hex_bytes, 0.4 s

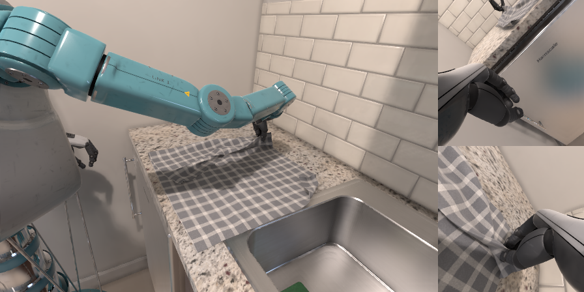R 177 366 802, 22 96 14, -42 -4 91, 0, tips 15 38 124, 21 51 126, 5 52 126. L -454 463 721, 16 98 7, -90 18 -41, 10, tips 15 -34 124, 21 -59 125, 4 -60 125. Camera 1324, 2 46 89, 100 -5 0

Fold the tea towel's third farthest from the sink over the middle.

7F09B765583882483DFFF800800800800800800800800800800800800800800800E57800800800800800800800800800
